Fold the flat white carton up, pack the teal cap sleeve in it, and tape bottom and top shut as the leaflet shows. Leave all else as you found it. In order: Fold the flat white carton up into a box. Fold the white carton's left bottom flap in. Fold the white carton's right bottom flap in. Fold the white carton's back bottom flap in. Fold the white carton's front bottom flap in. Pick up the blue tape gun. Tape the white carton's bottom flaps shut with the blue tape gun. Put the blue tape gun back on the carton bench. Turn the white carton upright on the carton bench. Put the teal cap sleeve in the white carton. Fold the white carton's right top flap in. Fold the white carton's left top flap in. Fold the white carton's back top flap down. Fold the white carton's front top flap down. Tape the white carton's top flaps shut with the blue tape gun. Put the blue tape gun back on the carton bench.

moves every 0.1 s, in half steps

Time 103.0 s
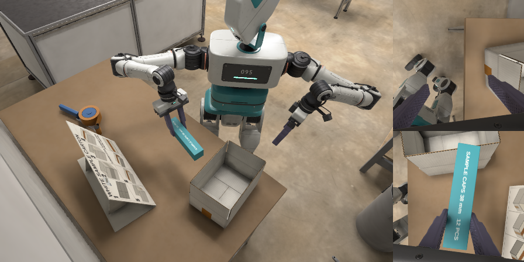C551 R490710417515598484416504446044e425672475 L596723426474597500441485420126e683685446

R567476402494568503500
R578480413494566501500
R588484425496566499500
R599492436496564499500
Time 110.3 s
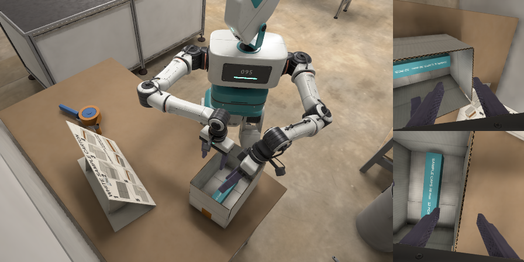C551 R526733394498600501421498561080e459672432 L529716361453588490452465419063e619680412

R500500500500500500460 L467512472493498505500
R500500500500500500460 L438528446487494510500
R498502500500500500460 L438542446487494510500
R498500500500500500460 L455546460491496507500
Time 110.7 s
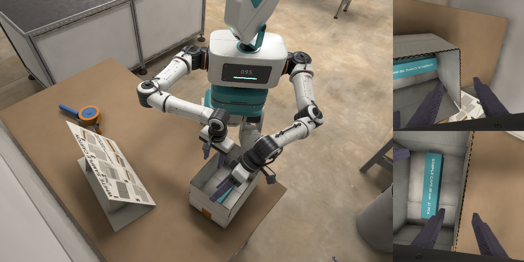C551 R526733394498600500421498561048e459672432 L519721353449584483456457421063e610683413

R500500500500500500460 L476550479
R500500500500500500460 L495550495500500500500
L511536511e522520499
L521520525500500498500e545516498
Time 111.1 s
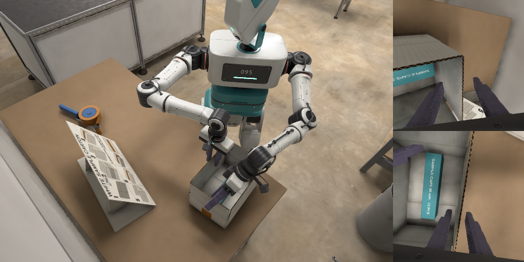C551 R526733394498600501421498561019e459672432 L517731351448584482457456421063e609687414

L525508525502500498500
R500502500 L524502521504502497500
L522502519507504495500
L526504521507504495500
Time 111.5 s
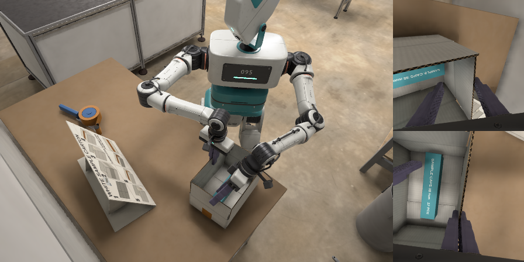C551 R526733394498600500421498561003e459672432 L522732356450585485455459421064e615688413

R500504500 L531510524509502493500
L533518528511504491500
L531526526511504491500
L529530522511504491500
